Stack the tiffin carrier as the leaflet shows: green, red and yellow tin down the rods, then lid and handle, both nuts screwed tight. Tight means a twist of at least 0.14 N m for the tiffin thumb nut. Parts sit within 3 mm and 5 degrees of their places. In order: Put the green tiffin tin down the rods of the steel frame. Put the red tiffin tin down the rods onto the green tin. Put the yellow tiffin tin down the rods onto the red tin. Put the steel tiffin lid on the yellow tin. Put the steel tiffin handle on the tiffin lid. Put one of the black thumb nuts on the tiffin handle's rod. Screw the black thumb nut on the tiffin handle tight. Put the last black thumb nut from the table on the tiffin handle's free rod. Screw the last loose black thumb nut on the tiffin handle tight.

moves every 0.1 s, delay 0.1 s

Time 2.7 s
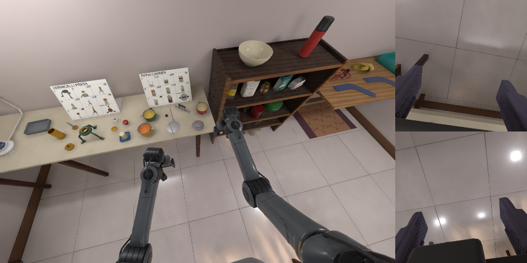C562 R543689349501600500597499523094e559642259 L454698294500600500402500481094e447653205 E488561

hold
B500500498
B501501492
B502502485
B503503477
B504503469
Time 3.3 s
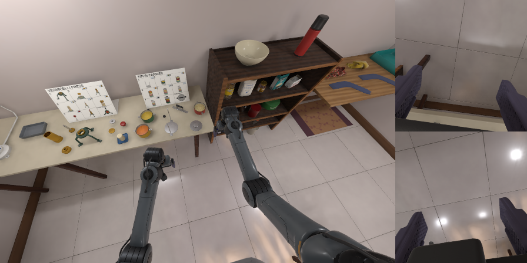C562 R544689349501600500598499522094e559642259 L454698295500600500402500482094e447652205 E488561

B506504462
B507505456
B507506450
B508506443
B509507438
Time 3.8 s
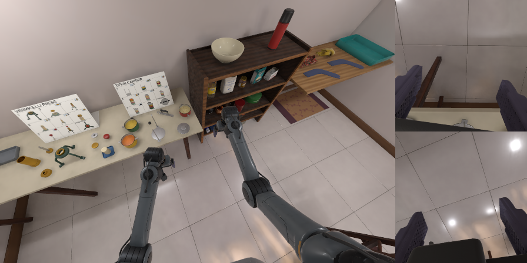C561 R551688351500600500598500521094e564641261 L461697298500600500401500483094e453651207 E488561

B509507433
B510508429
B511508425
B511508423
B511508420
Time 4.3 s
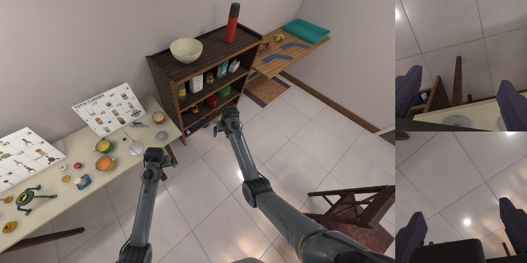C561 R548687352500600500598500522094e562640263 L459696298500600500402500482094e452650207 E488561

B512509419
B512509417
B512509417
B512508418
B511508420
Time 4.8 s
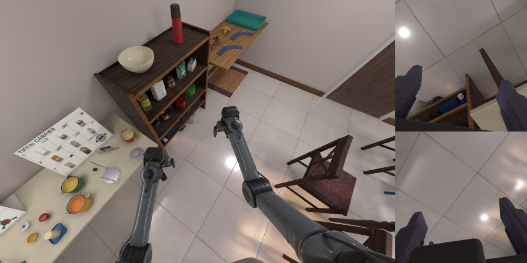C561 R546686349500600500598500519094e557639259 L455695297500600500401500485094e445650206 E488561

B511508422
B511508425
B510508428
B509508432
B509507436
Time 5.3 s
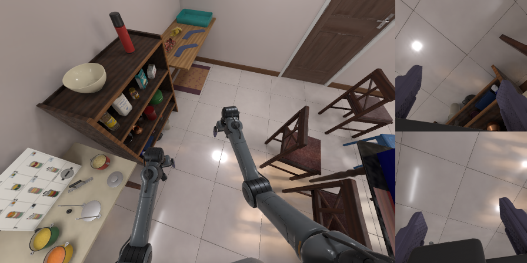C562 R540685350500600500598500521094e552639259 L450695297500600500401500483094e441649206 E488561

B509506442
B508506448
B506505454
B505504460
B504503467
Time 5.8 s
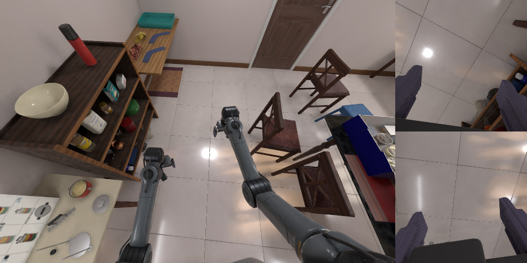C561 R546686350500600500597500522094e561639260 L457695295500600500402500481094e450649206 E488561

B504503475
B503502483
B501501490
hold
hold
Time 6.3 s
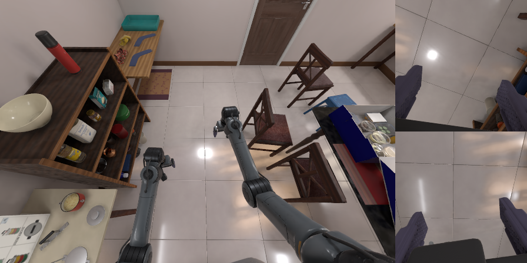C561 R544686350500600500597500522094e560640259 L455696295500600500402500481094e448650206 E488561

hold
hold
hold
hold
E510499
E531497
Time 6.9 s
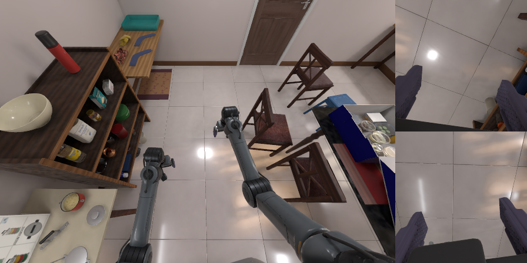C561 R544686350501600500597499523094e560640259 L455696295500600500402500481094e448650206 E488561

E561494
E591491
E618488
E640486
E655484
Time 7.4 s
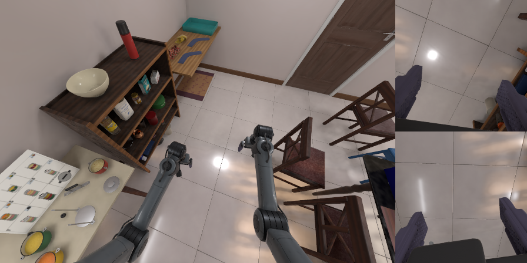C559 R579689330501600500599499489094e564642239 L477698308500600500401500515094e441653227 E512559

E662483
E659484
E649485
E631487
E606489
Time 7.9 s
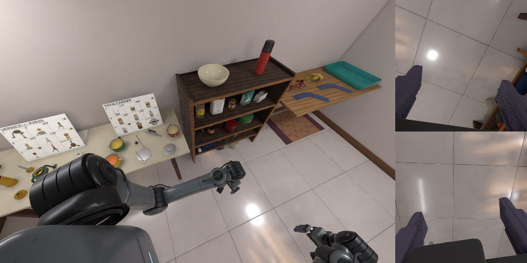C554 R623689235500600500557499418094e545642187 L540698298500600500447500585094e455652272 E561554

E575492
E543496
hold
hold
hold
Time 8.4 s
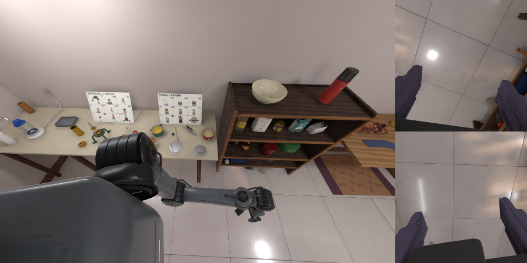C552 R617687183500600499520499402094e526641169 L564697273500600500483500599094e476651282 E580552

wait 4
L501500501
L502500504501501499500
L505501507503502497500
L507502510504503496500
L509502514505505495500
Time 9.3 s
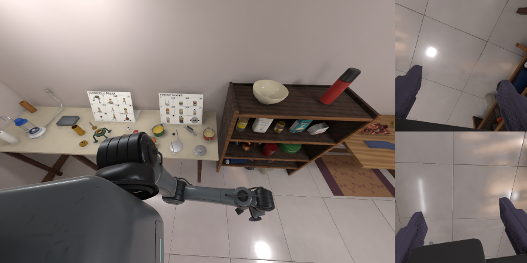C551 R608688186500600499519499402094e517641174 L558697279503600503487498599094e468651289 E580552

L511501517506506494500
L512501520507507493500
L514501522508508492500
L516501524509510491500
L517501526510511491500
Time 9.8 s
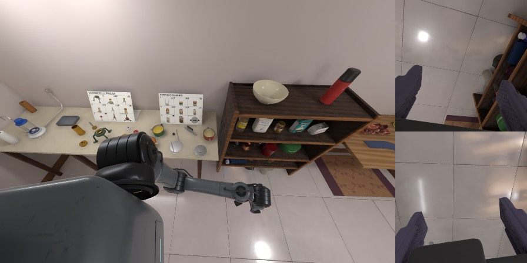C551 R608688186500600499519499402094e517641174 L566698290517597514500485599094e469651299 E580552

L516500527510512491500
L515500528510514491500
L515500529510516491500
L513500530510517492500e498485541
L510500530510517493500
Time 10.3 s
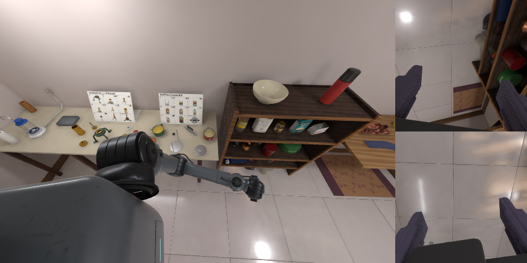C551 R608688186500600499519499402094e517641174 L575698306538589525521465591094e468647317 E580552

L507501531510518494500e496479542
L503503531510520496500e495476541
L498504534509520498500e493472541
L492506535508520500500e492469540
L485507537507520502500e491466539
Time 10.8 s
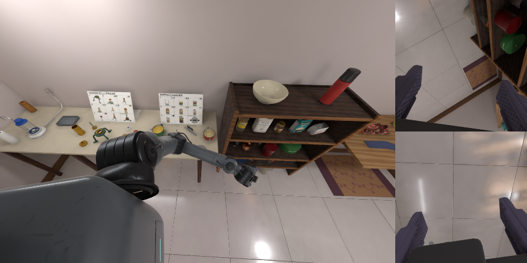C551 R608688186500600499519499402094e517641174 L577699324554580524547447570094e466634340 E580552

L478508540506519504500e489463538
L472507543505518507500e489460535
L465506546504516509500e488457532
L458504549503515510500e486454529
L452501552502513511500e485452526
